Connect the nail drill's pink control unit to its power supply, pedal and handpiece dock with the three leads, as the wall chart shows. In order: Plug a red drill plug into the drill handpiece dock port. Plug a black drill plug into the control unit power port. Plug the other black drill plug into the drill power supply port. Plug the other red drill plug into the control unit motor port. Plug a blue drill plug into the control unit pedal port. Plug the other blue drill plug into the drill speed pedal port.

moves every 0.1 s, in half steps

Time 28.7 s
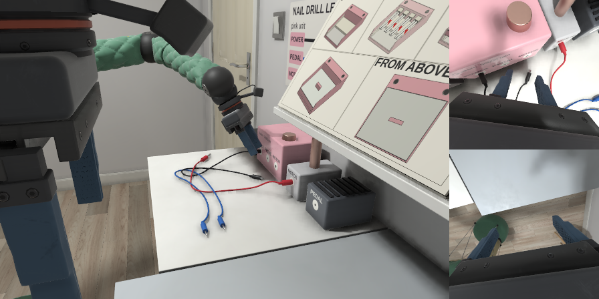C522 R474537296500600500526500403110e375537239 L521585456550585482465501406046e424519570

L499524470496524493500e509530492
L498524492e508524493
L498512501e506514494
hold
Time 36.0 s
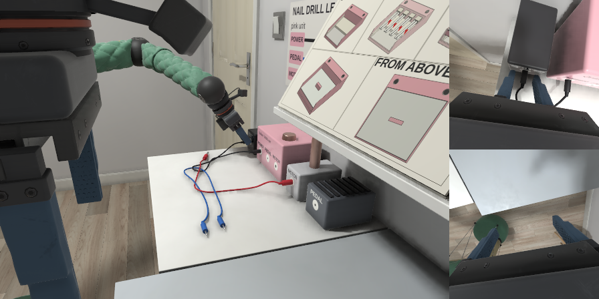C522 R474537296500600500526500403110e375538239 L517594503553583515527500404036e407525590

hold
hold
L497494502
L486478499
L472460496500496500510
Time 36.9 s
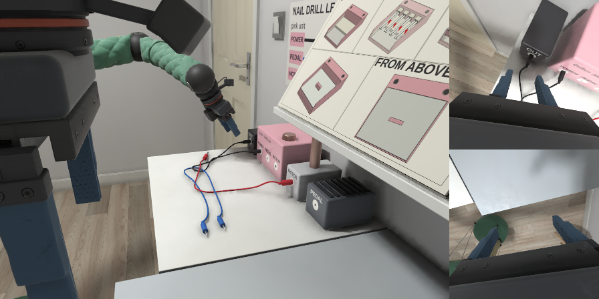C522 R474537296500600500526500403110e375538239 L504584499543586527554500416046e408520588

L437496477493432511500e543498456
L435496476492430510500
L432496475491428508500
L434500474491430508500
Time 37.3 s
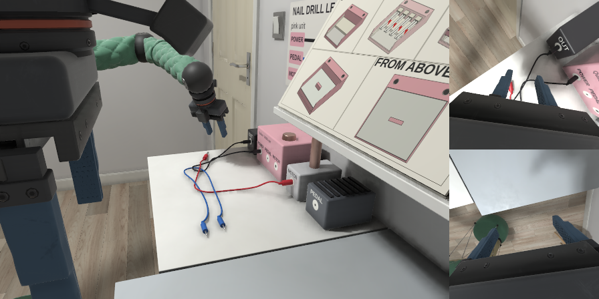C522 R474537296500600500526500403110e375538239 L490584493520590538589500454046e415520582

L440510473490436506500e527500470
L449520477490446503500e520484474
L468524484495466503500e517498481
L488528495e511516491
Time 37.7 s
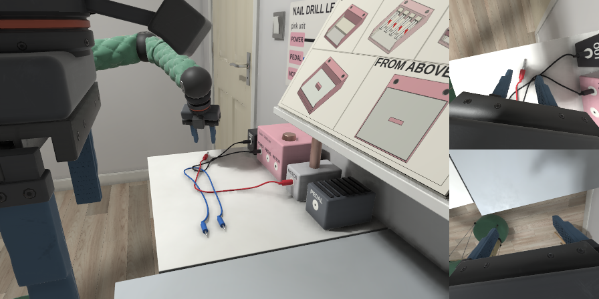C522 R474537296500600500526500403110e375538239 L482589488505593537599501485046e418519578

L497516502
L497506502
hold
hold
L499512498499500498474
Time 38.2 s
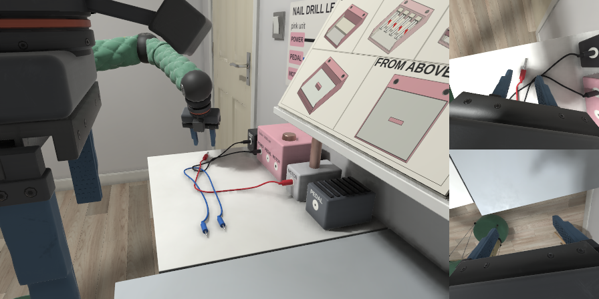C522 R474537296500600500526500403110e375537239 L482591489505593537599501485046e418520578

L499528498499502498500
L498534501
L499528503500502500500
L498522501
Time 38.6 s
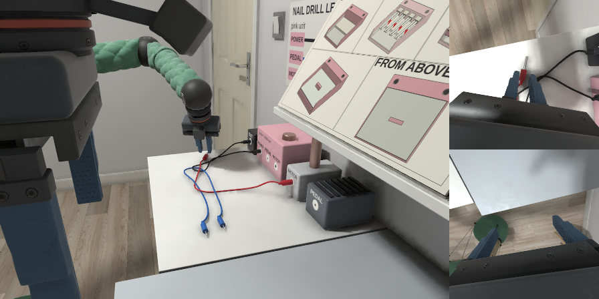C522 R474537296500600500526500403110e375537239 L482597488506593537599500483020e419524578

L498516501
L498512501
L498510501
L498508501
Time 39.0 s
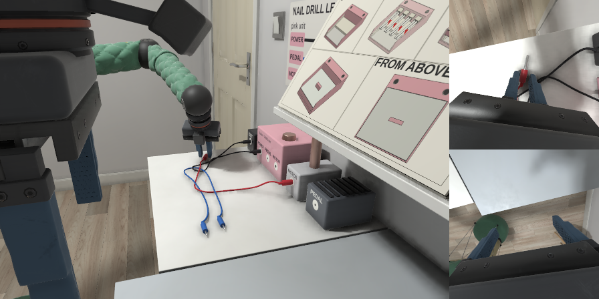C522 R474537296500600500526500403110e375537239 L482601488506593537599501483020e419526578

L498506501
L498502501
hold
L497498502500500500480
